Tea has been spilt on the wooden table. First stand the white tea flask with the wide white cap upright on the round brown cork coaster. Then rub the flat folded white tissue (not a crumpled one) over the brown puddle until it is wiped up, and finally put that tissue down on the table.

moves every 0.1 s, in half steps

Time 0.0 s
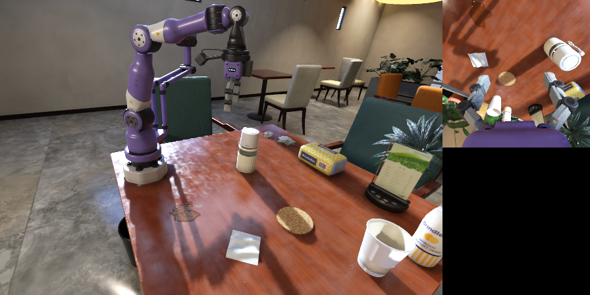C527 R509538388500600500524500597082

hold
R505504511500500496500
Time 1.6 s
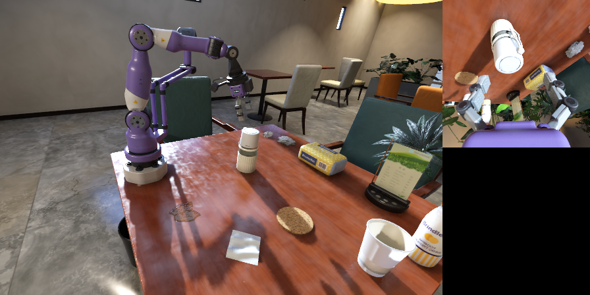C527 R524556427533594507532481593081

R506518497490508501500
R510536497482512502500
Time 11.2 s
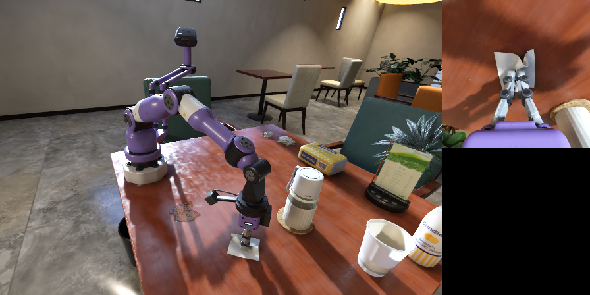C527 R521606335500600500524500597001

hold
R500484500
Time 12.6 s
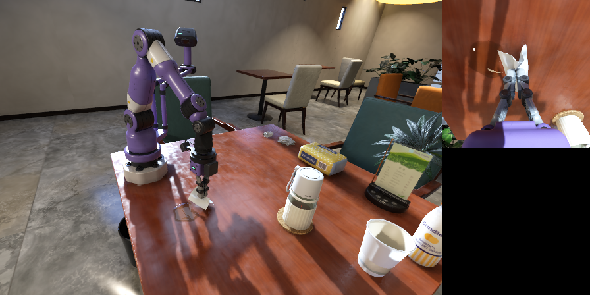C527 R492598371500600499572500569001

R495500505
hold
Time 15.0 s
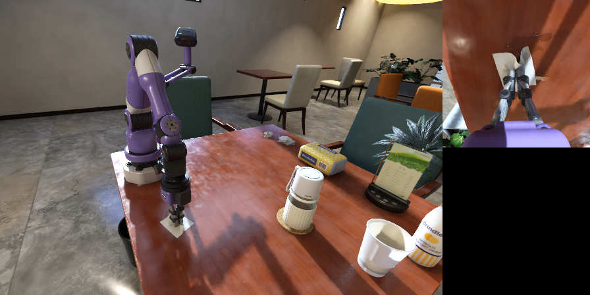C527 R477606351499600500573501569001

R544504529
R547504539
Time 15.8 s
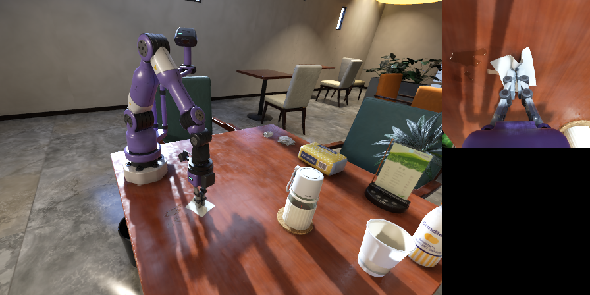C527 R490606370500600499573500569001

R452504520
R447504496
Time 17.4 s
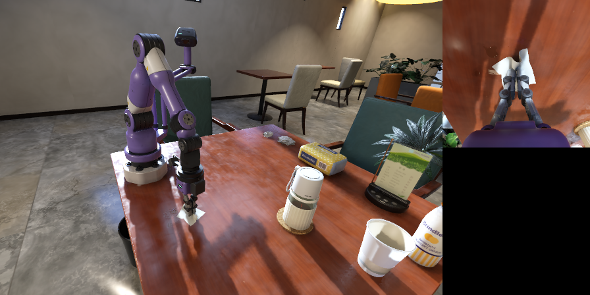C527 R486606362500600499573501569001

R538504548
R528504547
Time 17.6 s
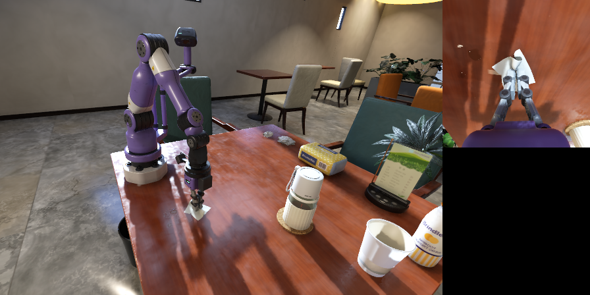C527 R490606367500600499573501569001

R515504542
R491504523
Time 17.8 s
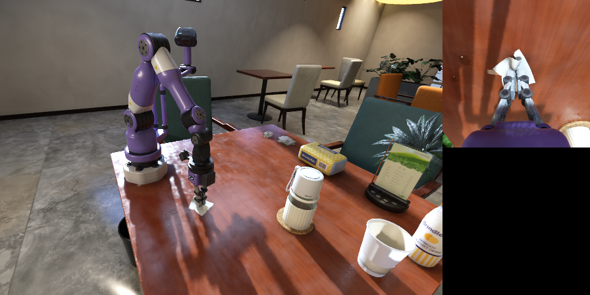C527 R491606370500600499573500569001

R468504502
R455504481
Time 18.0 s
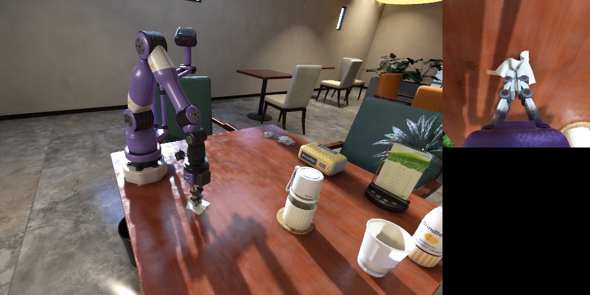C527 R487606370501600500572499569001

R452504468
R449504460
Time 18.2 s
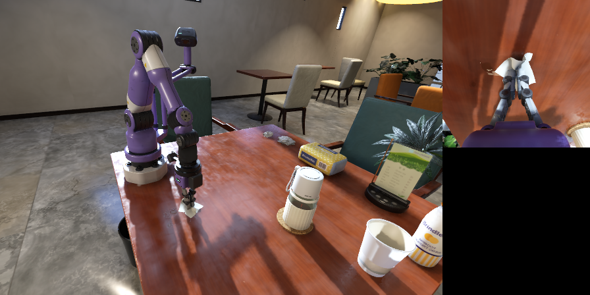C527 R481606366501600500572499569001

R448504456
R452504456
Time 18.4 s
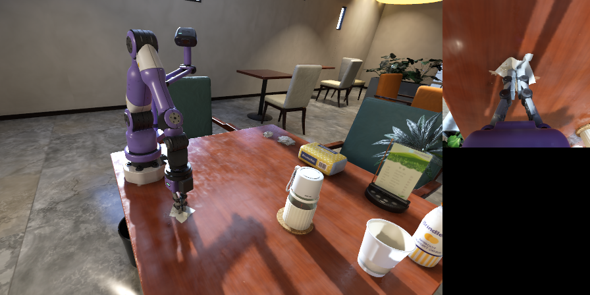C527 R476606361501600501573499569001

R458504457
R467504460
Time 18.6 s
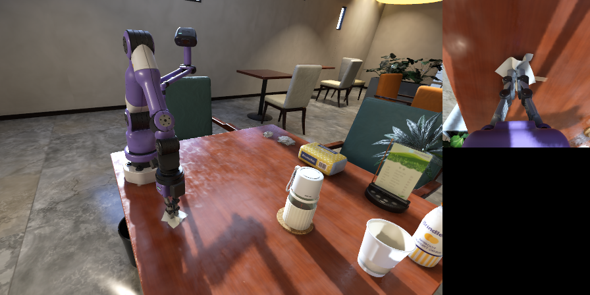C527 R472606356501600501573499569001

R478504466
R502504486
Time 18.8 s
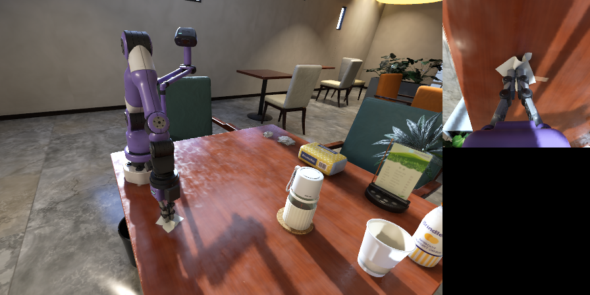C527 R470606354501600501573499569001

R523504507
R537504526
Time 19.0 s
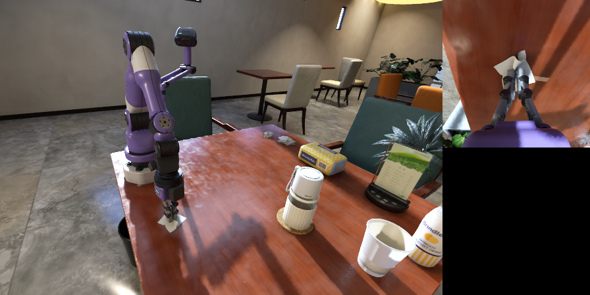C527 R474606355500600500573501569001

R545504537
R548504542
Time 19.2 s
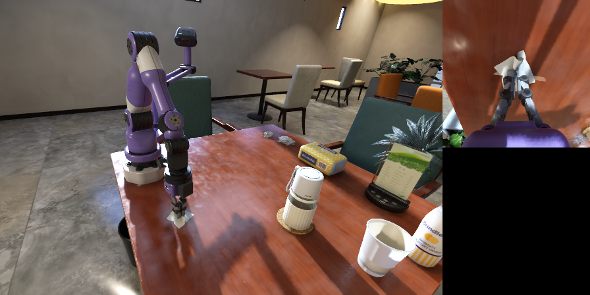C527 R479606359499600499573501569001

R548504546
R548504546
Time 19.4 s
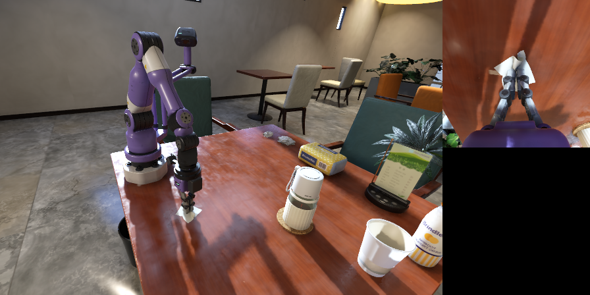C527 R484606364500600499573501569001

R544504543
R537504536
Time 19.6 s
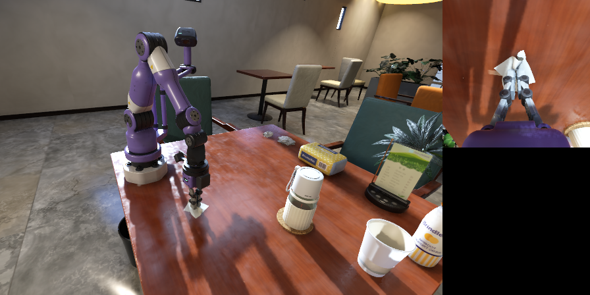C527 R488606368500600499573501569001

R530502531
R517488526
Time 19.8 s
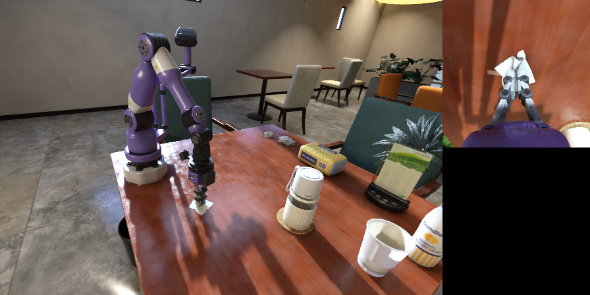C527 R491605371500600500573500569001

R507470525
R502456534
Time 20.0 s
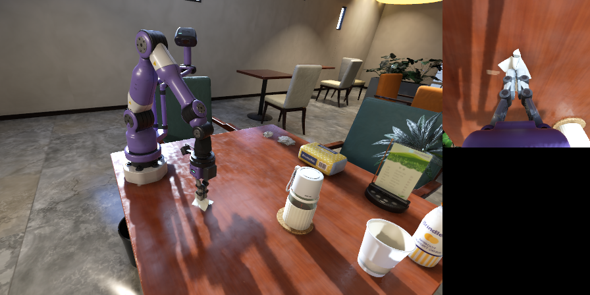C527 R492601374500600500573500569001

R503452540
R503460538
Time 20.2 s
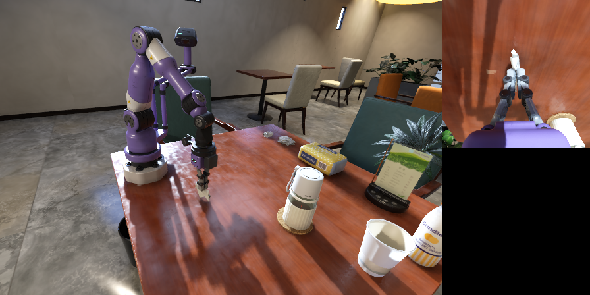C527 R492596379500600499573500569001

R502472532
R500486518
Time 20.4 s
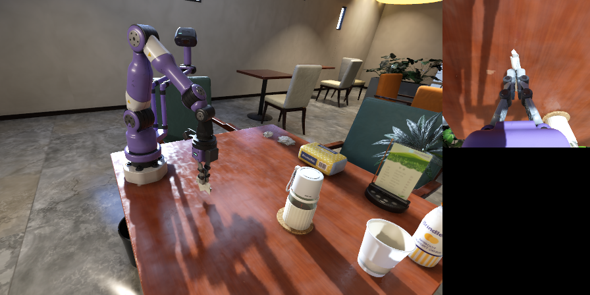C527 R492593382500600500573500569001

hold
hold
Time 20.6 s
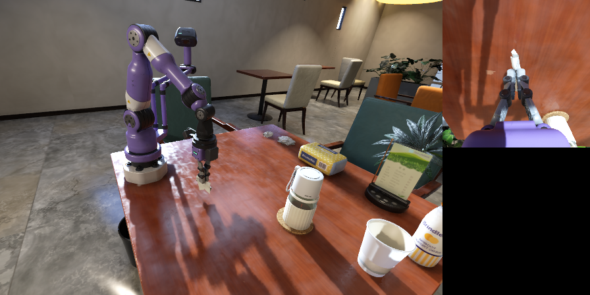C527 R492593382500600500573500569001

R500500500
hold
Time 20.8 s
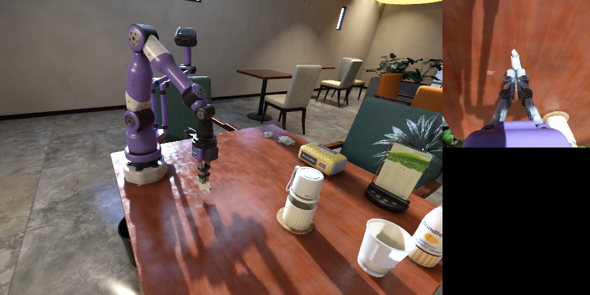C527 R492593382500600500573500569001

hold
hold
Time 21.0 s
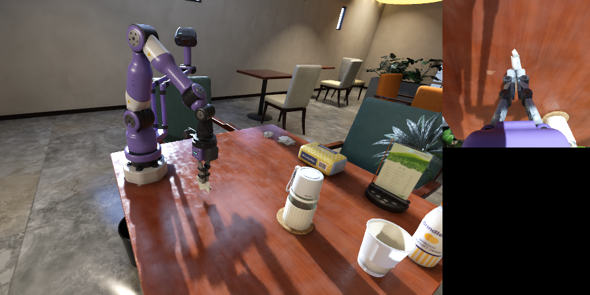C527 R492593382500600500573500569001

hold
hold
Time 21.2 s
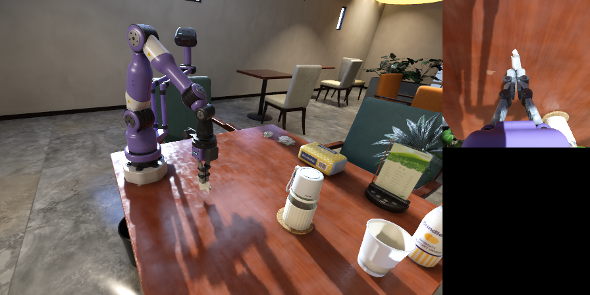C527 R492593382500600500573500569001

hold
hold
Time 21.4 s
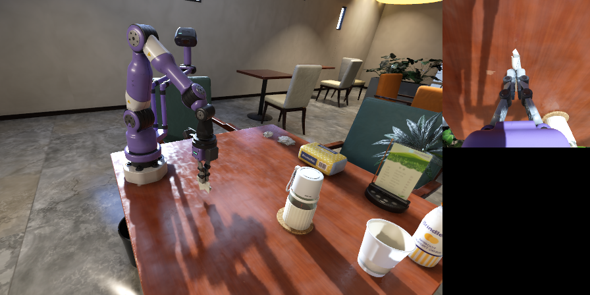C527 R492593382500600500573500569001

hold
hold
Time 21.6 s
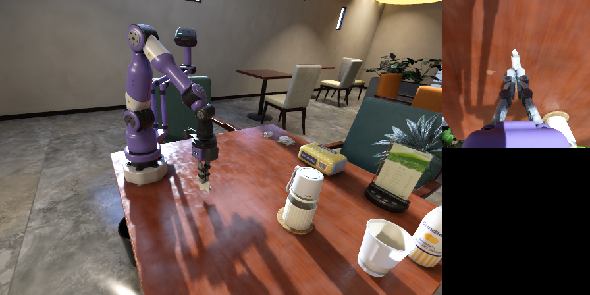C527 R492593382500600500573500569001

hold
R500516500
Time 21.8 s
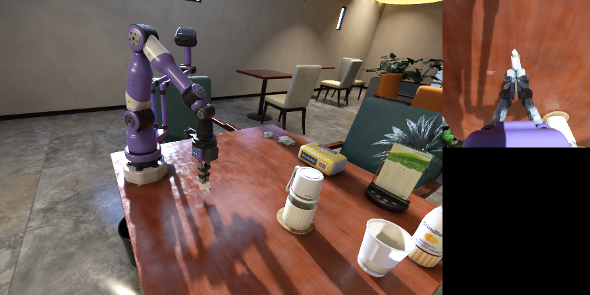C527 R492594382500600500573500569001

R500532500
R500540500
